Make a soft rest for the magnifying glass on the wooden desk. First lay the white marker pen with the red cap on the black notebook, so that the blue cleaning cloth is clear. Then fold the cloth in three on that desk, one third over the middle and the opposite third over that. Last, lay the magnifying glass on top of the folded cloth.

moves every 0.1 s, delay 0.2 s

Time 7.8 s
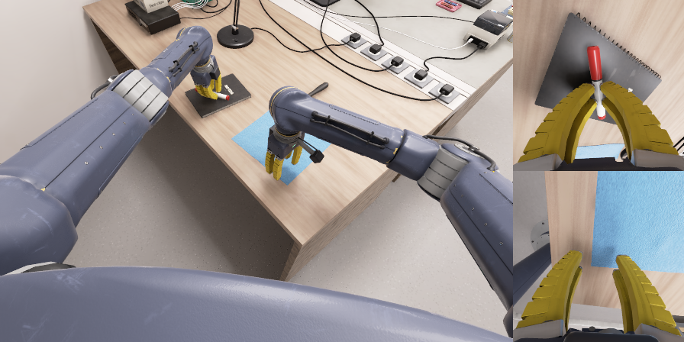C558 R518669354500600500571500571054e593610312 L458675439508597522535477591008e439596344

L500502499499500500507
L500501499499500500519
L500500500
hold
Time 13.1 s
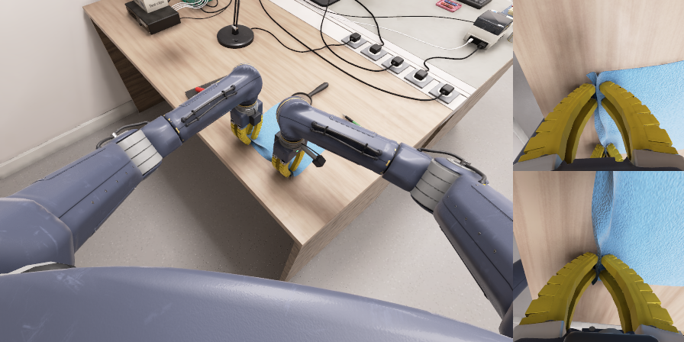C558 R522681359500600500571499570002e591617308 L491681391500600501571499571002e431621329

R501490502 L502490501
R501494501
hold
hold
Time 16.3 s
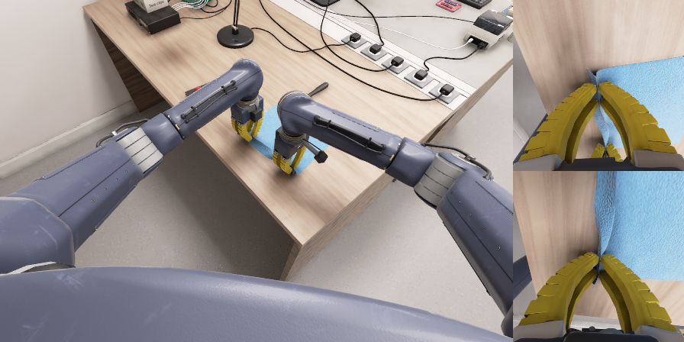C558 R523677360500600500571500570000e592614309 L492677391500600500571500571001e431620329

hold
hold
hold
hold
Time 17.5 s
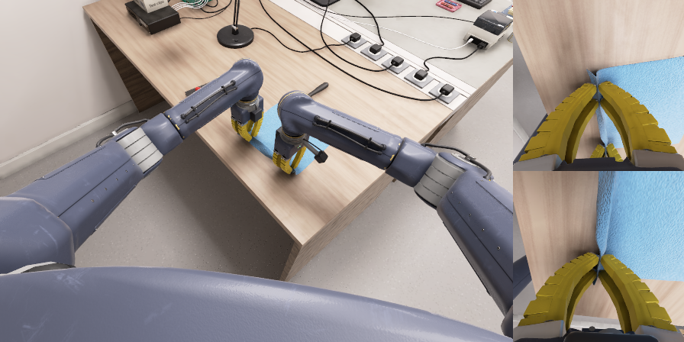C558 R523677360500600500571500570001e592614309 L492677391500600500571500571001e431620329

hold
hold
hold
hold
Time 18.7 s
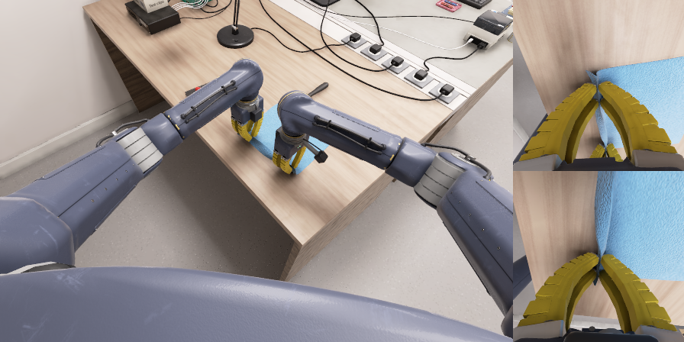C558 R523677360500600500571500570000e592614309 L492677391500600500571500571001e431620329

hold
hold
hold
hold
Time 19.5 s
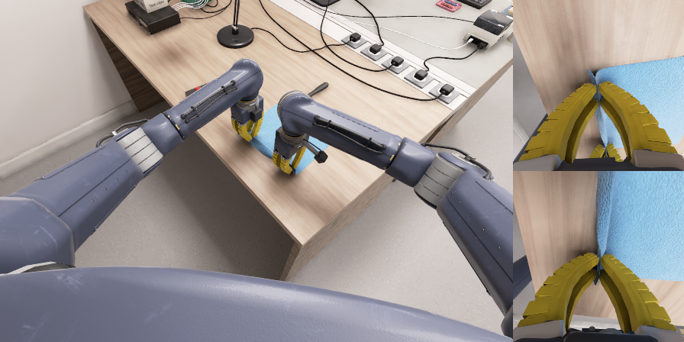C558 R523677360500600499571500570000e592614309 L492677391500600500571500571001e431620329

hold
hold
hold
hold
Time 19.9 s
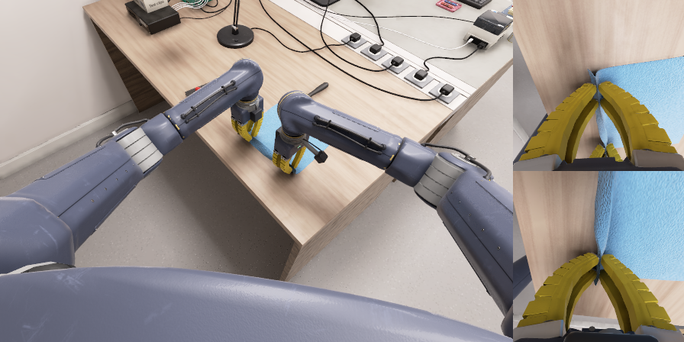C558 R523677360500600500571500570000e592614309 L492677391500600500571500571001e431620329

hold
hold
hold
hold
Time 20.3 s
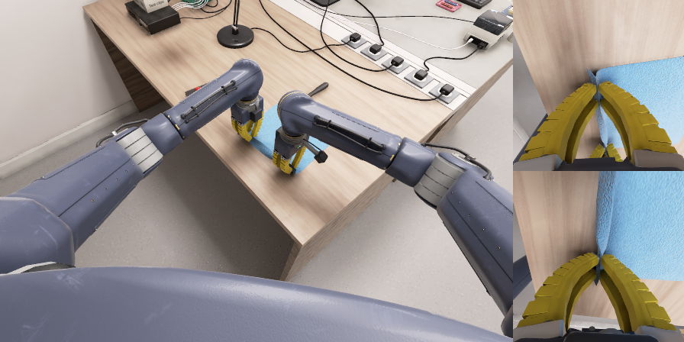C558 R523677360500600500571500570000e592614309 L492677391500600500571500571001e431620329

hold
R496500496 L496500496
R491500491 L491499491
R483499483 L482499483
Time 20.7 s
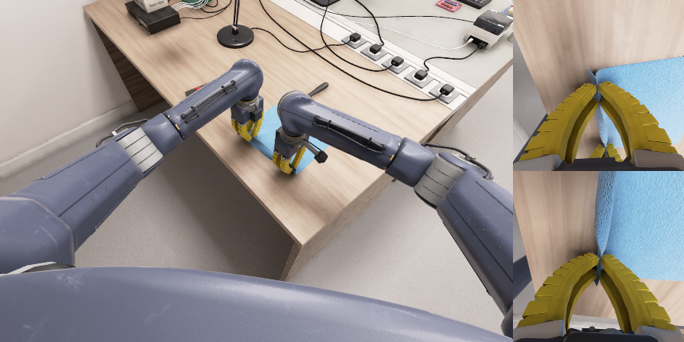C558 R523677360500600500571500570000e592614309 L492677391500600500571500571001e431620329

R477499477 L476499477
R473499473 L473500474
R474499475500500500500 L474500476
R481499481 L481500481
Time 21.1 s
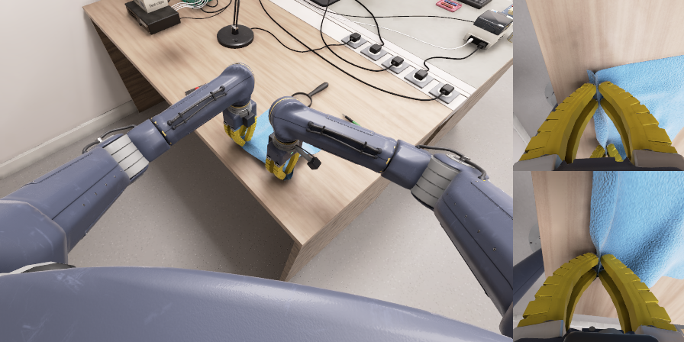C558 R516677353500600500571500570001e590615309 L485676384500600501571499571001e422622325

R488499488 L488499488
R498497498 L498497498
R507495507 L506495506
R516494515 L514493514
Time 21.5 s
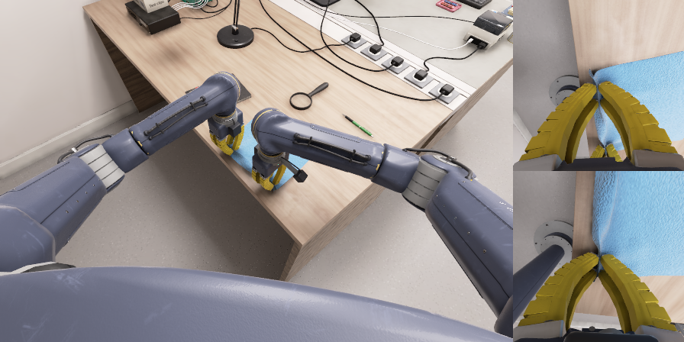C558 R508676345500600500571499570000e587616310 L477676376500600501571499571001e410624321

R521494520e512495499 L520493520
R522497522 L522498521
R521502520 L520503519
R516505516 L516505515500500500500
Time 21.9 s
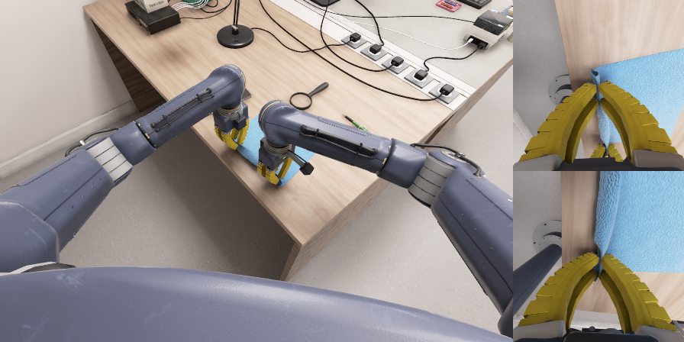C558 R513674350500600500571500570000e590614310 L482674381500600500571500570001e417621325

R512505511 L511503511
R506502505 L505502506
L502501502
R499500500
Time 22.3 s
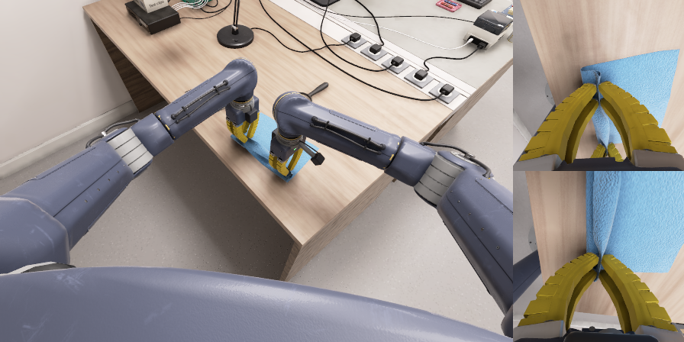C558 R521675357500600500571500570000e592614310 L489675388500600499571501571001e427620329

hold
hold
R500500500
hold
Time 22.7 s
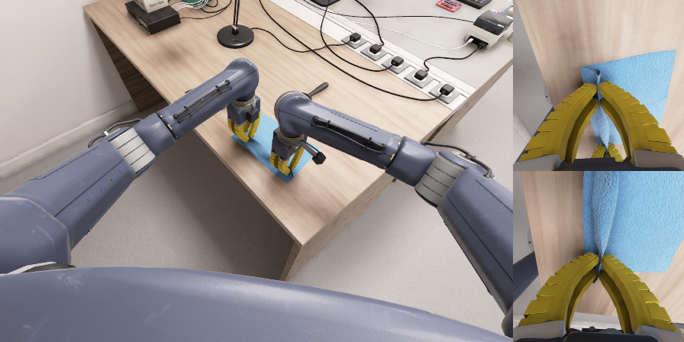C558 R521675357500600500571500570000e593614310 L489675389500600500571500571001e427620329

hold
hold
hold
hold
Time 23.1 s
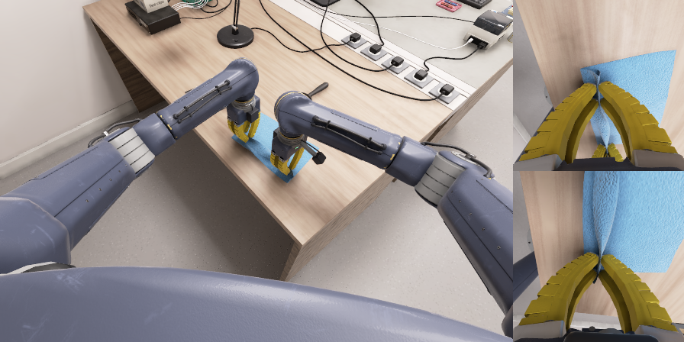C558 R521675358500600500571500570001e593614310 L489675389500600500571500571001e427620329

hold
hold
hold
hold
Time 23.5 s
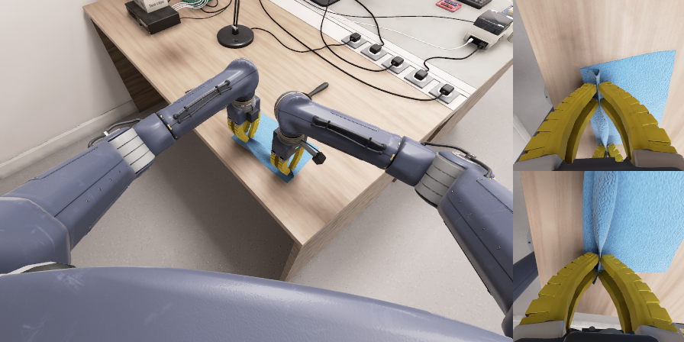C558 R521675357500600500571500570001e593614310 L489675389500600500571500571001e427620329

hold
hold
hold
hold
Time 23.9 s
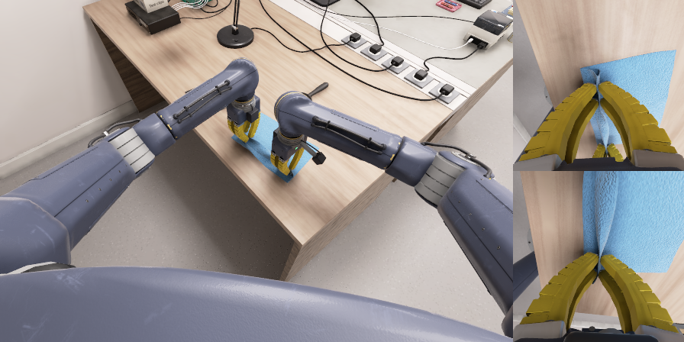C558 R521675357500600500571500570001e593614310 L489675389500600500571500571001e427620329

hold
hold
hold
hold
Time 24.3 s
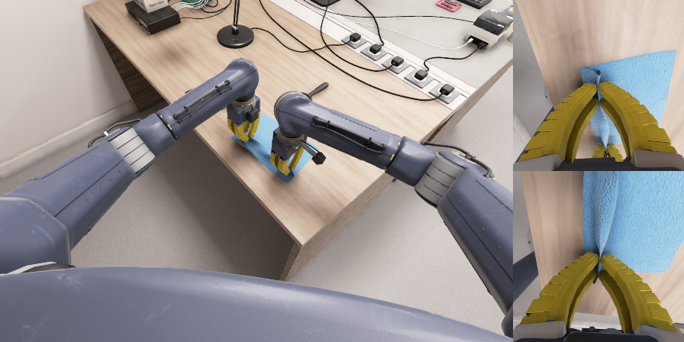C558 R521675357500600500571500570001e592614310 L489675389500600500571500571001e427620329

hold
hold
hold
hold
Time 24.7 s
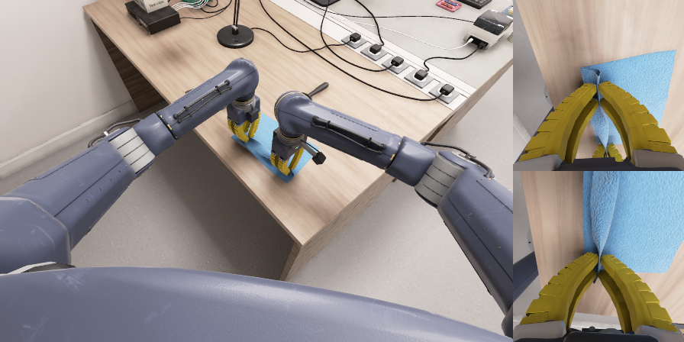C558 R521675357500600500571500570001e593614310 L489675389500600500571500571001e427620329

hold
hold
hold
hold
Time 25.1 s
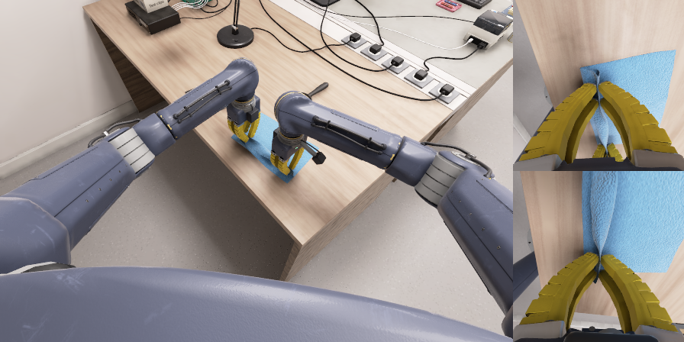C558 R521675357500600500571500570000e593614310 L489675389500600500571500571001e427620329

hold
hold
hold
hold
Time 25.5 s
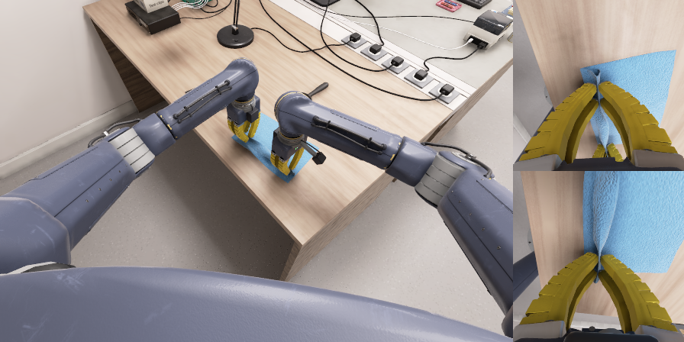C558 R521675357500600500571500570001e593614310 L489675389500600500571500571001e427620329

hold
hold
hold
hold
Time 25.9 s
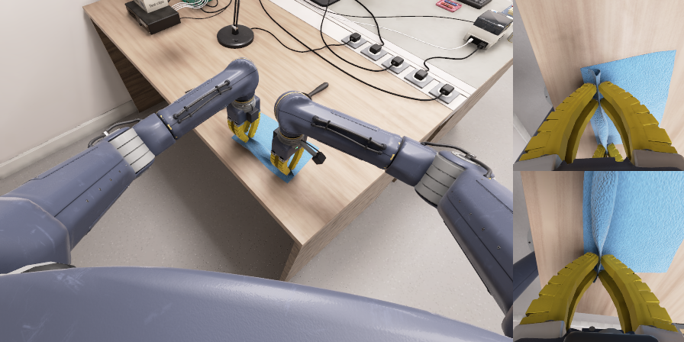C558 R521675357500600500571500570001e593614310 L489675389500600500571500571001e427620329

hold
hold
hold
hold
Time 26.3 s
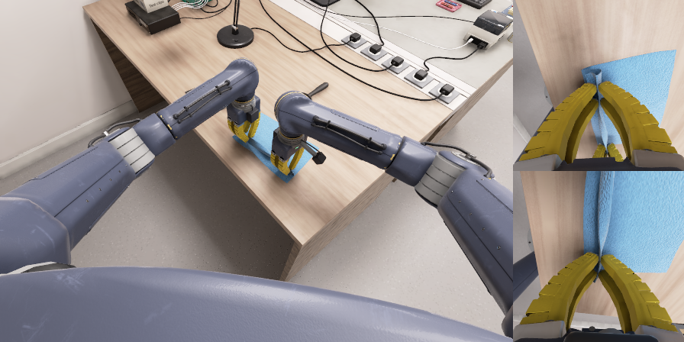C558 R521675357500600500571500570001e593614310 L489675389500600500571500570001e427620329

hold
hold
hold
hold
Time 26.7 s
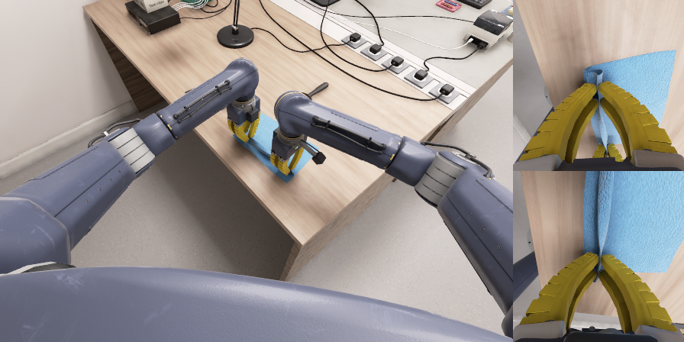C558 R521675357500600500571500570001e593614310 L489675389500600500571500571001e427620329

hold
hold
hold
hold
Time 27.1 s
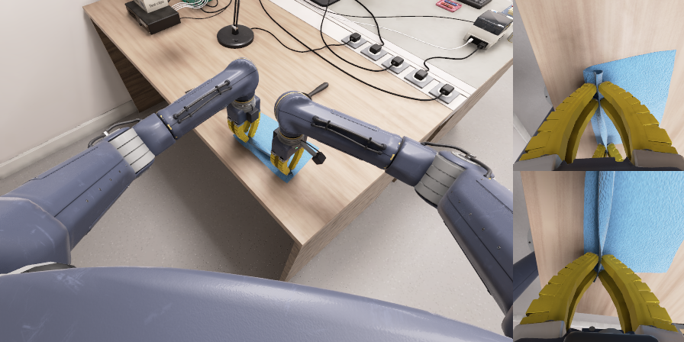C558 R521675357500600500571500570001e593614310 L489675389500600500571500571001e427620329

hold
R502500502500500500530 L502500502500500500530
R504500504500500500540 L504500504500500500540
R506501505 L506500506
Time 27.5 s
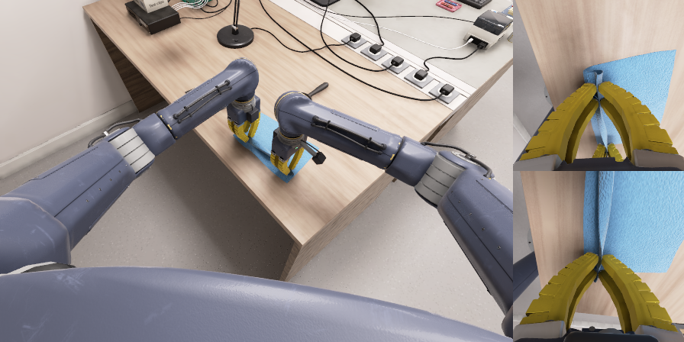C558 R521675357500600500571500570001e593614310 L489675389500600500571500571001e427620329

R507501506500500500540 L507501507500500500540
R509501509500500500540 L509501509500500500530
R510501510 L510501510
R507501506 L507500506
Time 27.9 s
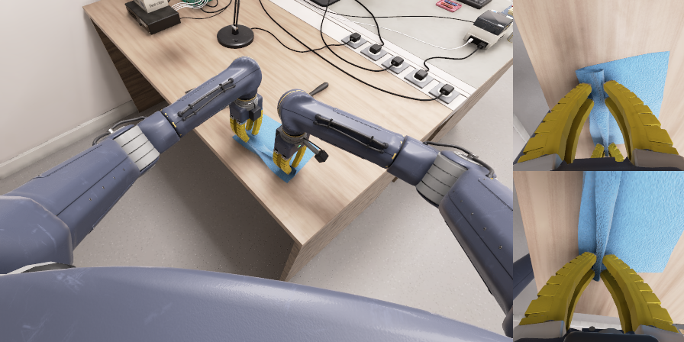C558 R523675360500600500571500571013e593613310 L492676391500600500571500571025e431619330

R503500502
hold
hold
hold
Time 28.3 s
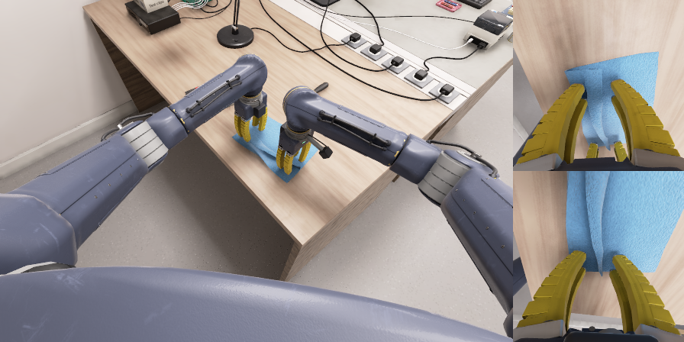C558 R526676362500600500571500570042e594613310 L494676393500600500571500571043e435617331

hold
R496500502 L495502496501500499460e493507494
R491500504 L490503491502500498460
R487499506 L488504488502500498460
R485500508 L490504489502500498500
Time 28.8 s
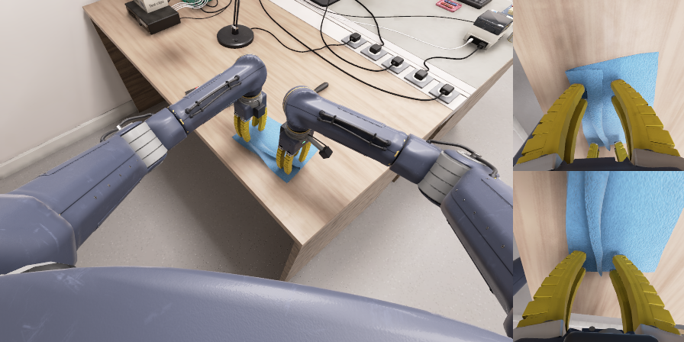C558 R526676363500600500571500570042e593613310 L494676393500600500571499571043e433619330

R486501509 L493506493501500499462
R488502508 L497507498
R493503506 L501507500
R497505503 L501507500500500500511
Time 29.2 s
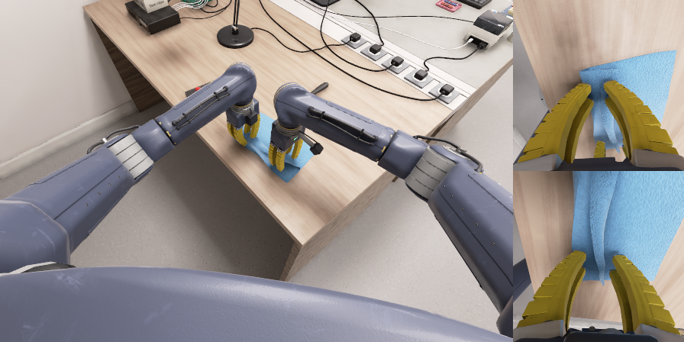C558 R520676366500600499571500570042e587612312 L489678389503600504571495571013e426623326

R500504502 L499505500
R502503503 L500503500500500500523
R505502505 L502501502499500500500
R507501507 L503501503499500501523
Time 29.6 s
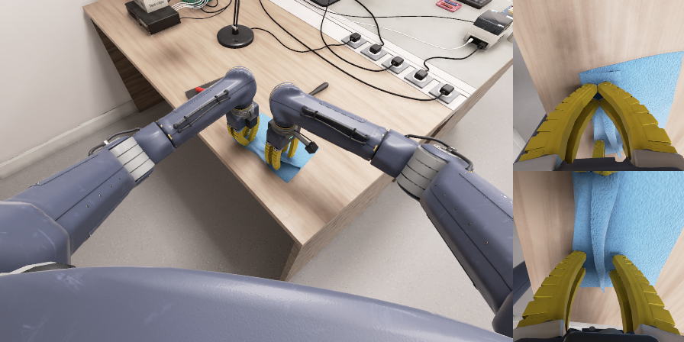C558 R518678368500600500571500570042e584613313 L489680389503600504571495571001e427623326

R509501509 L504501504499500501500
R510502510 L504502504499500501513
R510502510 L505502504
R510501510 L505502504499500500512
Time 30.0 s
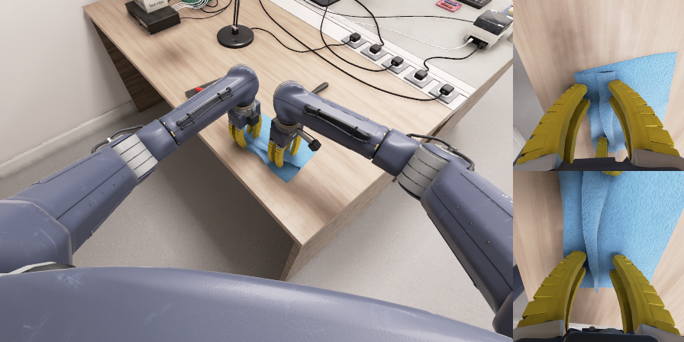C558 R521678370500600500571500571042e585612313 L491680390502600503571497570035e429622327

R510501510 L504502504
R510501510 L504502504500500500513
R509500509 L505502504
R509500509 L505502505
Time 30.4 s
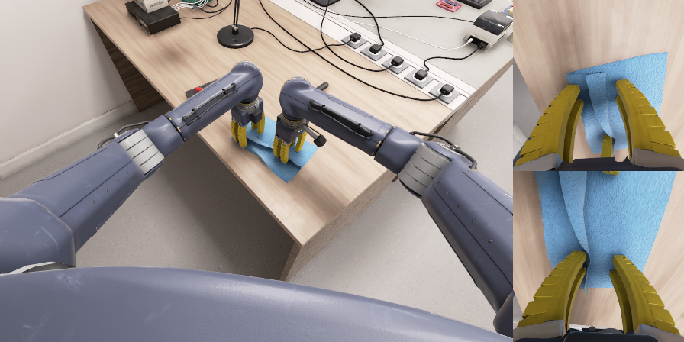C558 R525679375500600500571500570042e585611314 L493679392502600501571498571058e432621329

R509500508 L505502505500500500500
R507500507 L505502505
R506499506 L504502503
R505498505 L502500501
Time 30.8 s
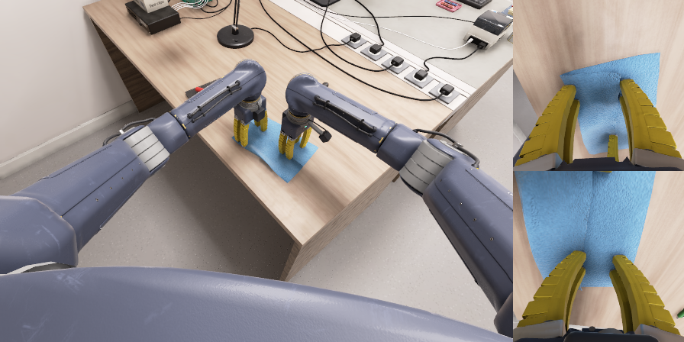C558 R529679379500600500571500570042e585610314 L495680394501600501571499571070e436619330

R504494504 L502494501
R503490503 L502488502
R503488503 L502485502
R502490502 L501488501
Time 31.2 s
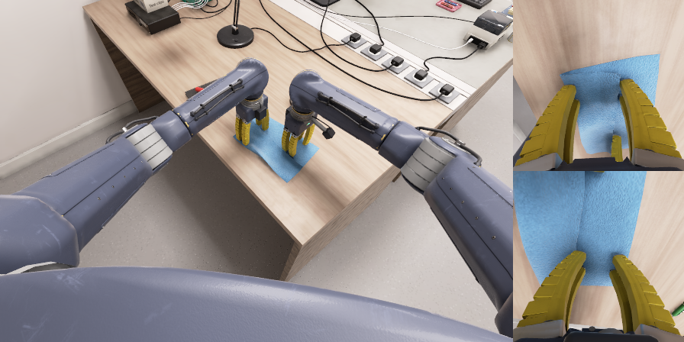C558 R531678381500600500571500570042e586609315 L496679395501600501571499571070e437619331

R501494501 L501493501
hold
hold
hold
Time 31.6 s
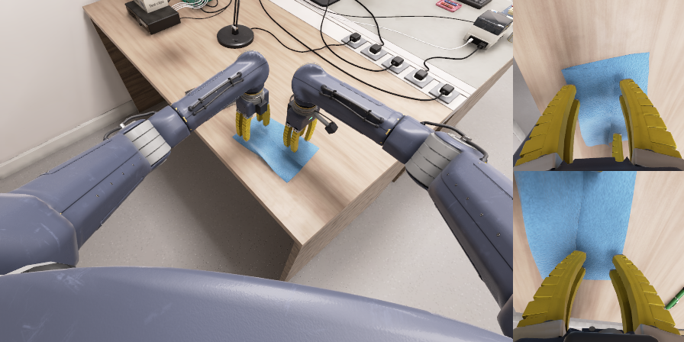C558 R532674382500600500571500571042e587607316 L496674395501600501571498571070e436617332

R504498501500499500503 L501503502499500501476
R509495502500498500509 L501506504499500501470
R516490503500496500500 L501508505499500502500
R519486504500494500511 L500508504499500502500
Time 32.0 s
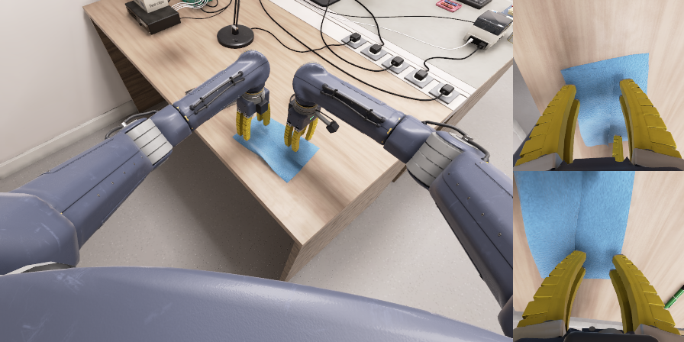C558 R533673382500600500570500571042e588607316 L497675396501600500571500571070e437617332

R517488504500495500500 L501508502
R512492503500497500500 L501508501500500500492
R505497501 L500508500
R502499500 L500506500500500500511
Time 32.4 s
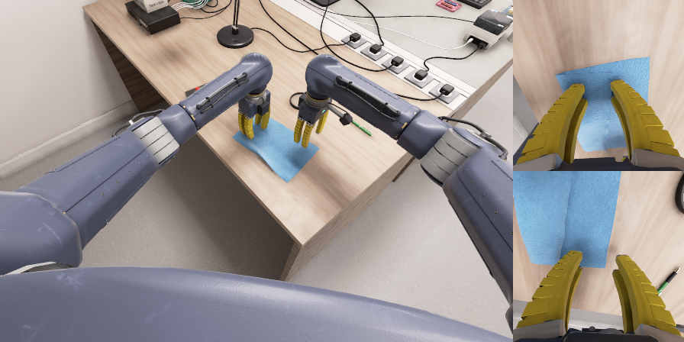C558 R540668383500600500565500576054e593604316 L497678397499600499571502570041e441616333

L499503499
L498502498500500500517
L497502497
L497502497
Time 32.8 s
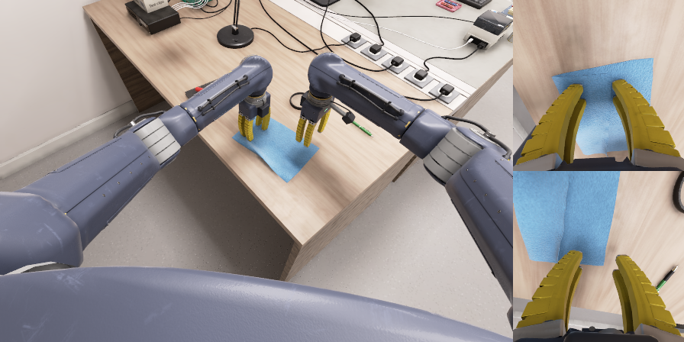C558 R541667384500600500565500576054e594604316 L497680397499600499571502570053e442616333

L497502497500500500500
L497502497
L497501498
L499499499
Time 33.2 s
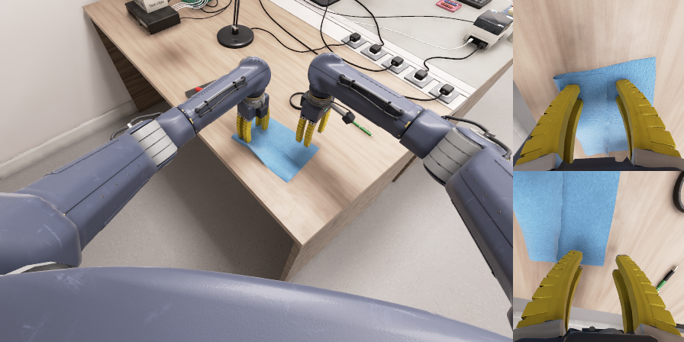C558 R541667384500600500565500576054e594604315 L496680396499600499571501570058e440617332

L501494501
L503487504500500500497
L510480513500498500500
L517478522500497499500
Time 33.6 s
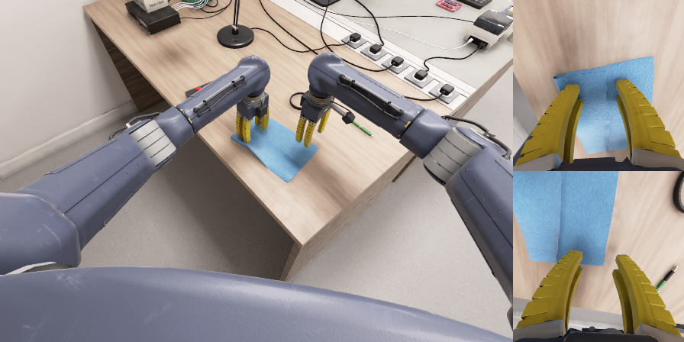C558 R541667384500600500565500576054e594604315 L496678396499600499571501570058e439617332

L523481529501496499500
L523486530501495500496
L519491524501496500500
L512494516501497500500
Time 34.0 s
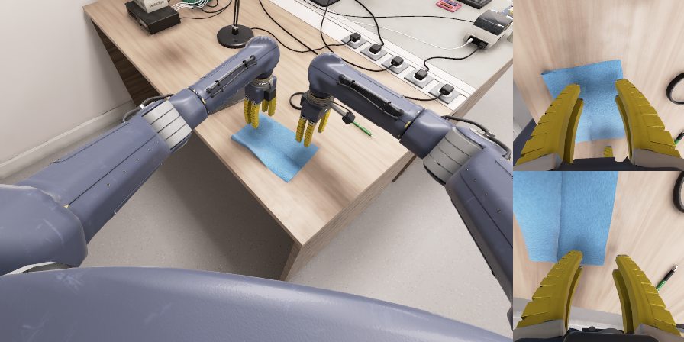C558 R541667384500600500565500576054e594604315 L503670406500600499567501574055e449609337

L504497507
L502499503
hold
L500500500501500500500
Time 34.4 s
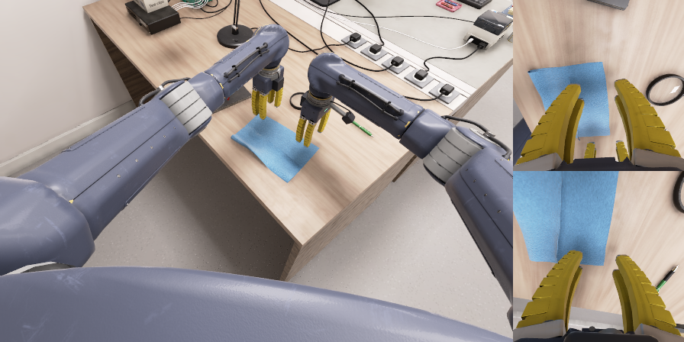C558 R541668384500600500565500576054e594604315 L508667412500600499565501576055e461600341

hold
hold
R500505500 L500505500
R500510500 L499510500
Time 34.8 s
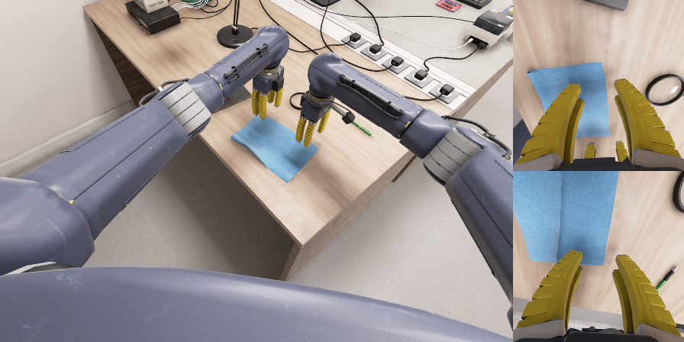C558 R541667384500600500565500576054e594604316 L508667412500600500565500576055e460600340

R499517500 L499517501
R499521500 L499521501
R500520500 L499520500
R500516500 L499516500
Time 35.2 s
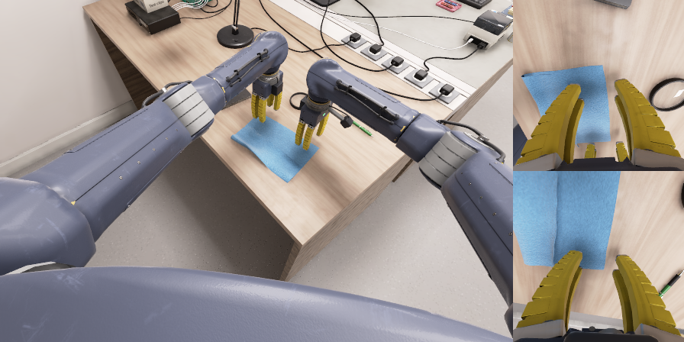C558 R541673384500600500565500576054e593606315 L507673412500600500564500576055e462600340

R500512500 L500512501
R500509500501500500486 L500509500500500500486
R498506497 L499505498
R496503495500500500473 L496503495500500500472
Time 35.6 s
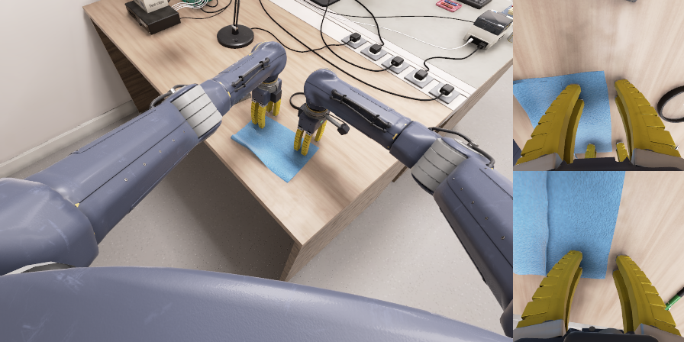C558 R541679384500600500565500576054e590609314 L507680412500600500564500576055e466600339

R495504494 L495504494
R495504493500500500462 L494504493500500500463
R496504493 L494504493
R496504494500500500490 L494504494500500499490
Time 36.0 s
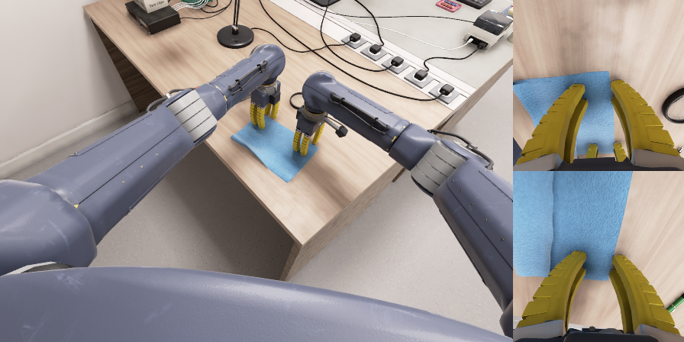C558 R539680382500600500565500576035e590610313 L506680411500600500565501576035e463603339

R496504494500500500492 L495503494500499499492
R496503494500500500493 L495503494500500500492
R497503495500500499493 L497503496500500500492
R499503498500500499491 L498504498500500500490
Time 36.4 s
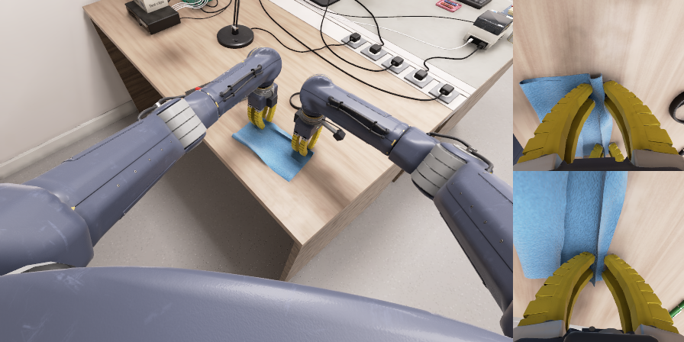C558 R538681379499600500565500576013e591611312 L503681408500600500564500577015e457607337

R500503499500500500490 L499503499500500500491
R500503499500500500490
R500504499500500500490 L500503499500500500495
R500502500500500500495 L500502499500500500495
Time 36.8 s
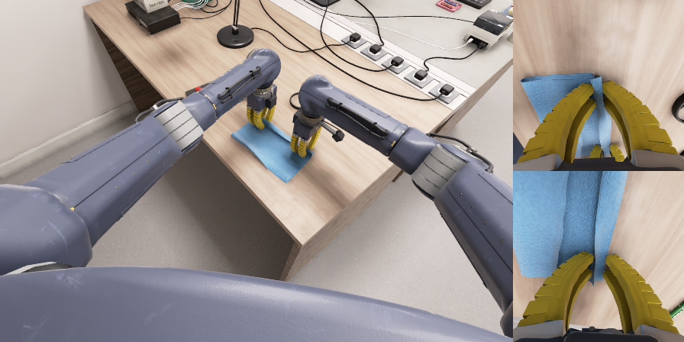C558 R537680379500600500565500576015e591611312 L503681408500600500565500576009e455609337

R499498499500500500494 L499498498
R498494498 L498493497
R497490496500500500495 L497490497
R497490496 L497489497
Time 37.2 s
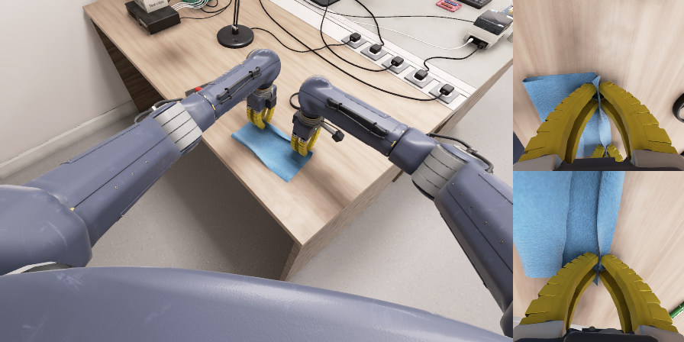C558 R537680378500600500564500576003e591611312 L502680407500600500565500576002e455609336

R498494498 L497494497
R499498499
hold
hold
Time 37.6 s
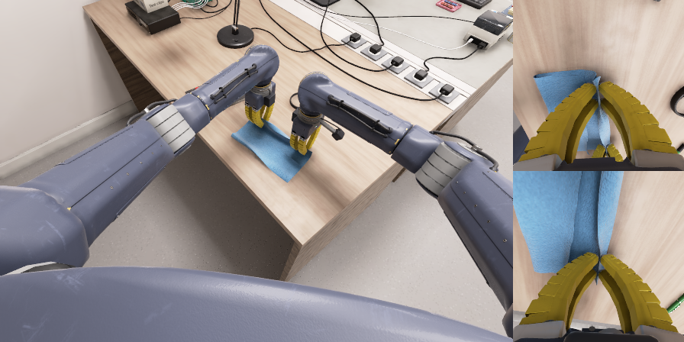C558 R536677377500600501565500576001e592610312 L501677406500600501565500576002e451610336

hold
hold
hold
hold
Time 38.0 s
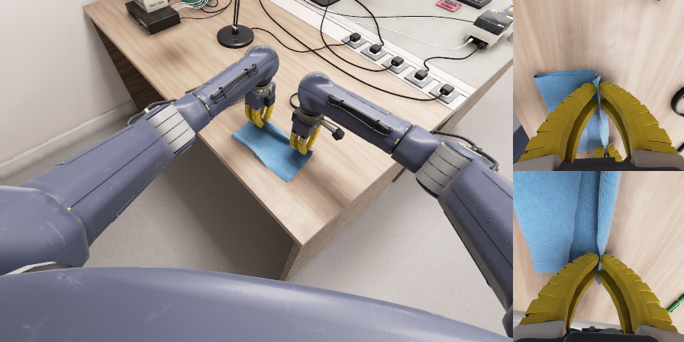C558 R536677377500600500565500576001e592610312 L501677406500600500565500576002e451610336

hold
hold
hold
hold
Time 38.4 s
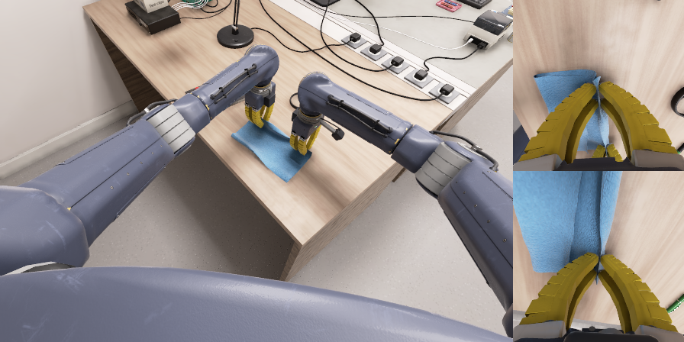C558 R536677377500600500564500576001e592610312 L501677406500600500565500576002e451610336

hold
hold
hold
hold
